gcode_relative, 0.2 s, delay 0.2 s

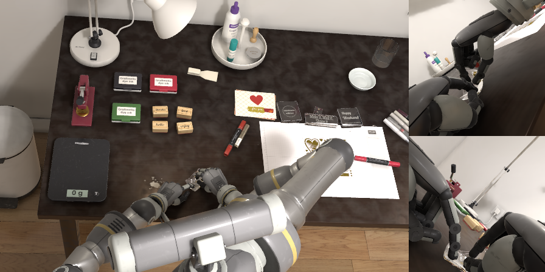R 475 -365 778, 56 -11 -82, 81 -15 57, 0, tips 15 34 103, 14 49 105, 5 37 63, -8 34 55, -18 33 50. L 476 -290 745, -9 -41 -91, -21 90 -38, 0, tips 27 -65 80, 24 -93 101, 5 -33 54, -8 -32 50, -18 -32 46. Camera -20 426 2360, 31 -48 -82, -72 -68 12

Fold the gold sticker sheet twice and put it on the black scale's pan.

T1 G91 G1 X-2.2 Y-6.9 Z0.3 A0.0 B0.0 C0.0 S4.1
T1 M100 (thumb) -1.3 -1.1 0.3
